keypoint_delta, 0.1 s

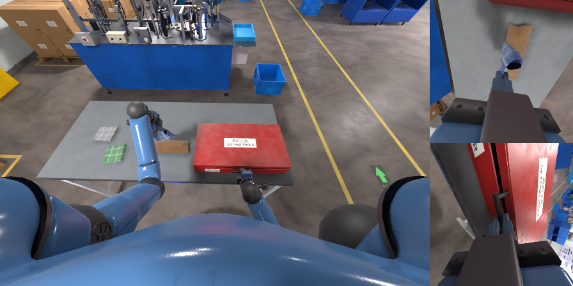R 156 769 285, 2 72 70, 2 -70 72, 10. L -304 626 483, 1 95 32, -3 33 -95, 3. Base. Head 0 58. Camera 1670, 0 85 53, 100 0 0

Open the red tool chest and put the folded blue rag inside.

R500485498500496506500502499 L500500499500498504500500496 B500500500
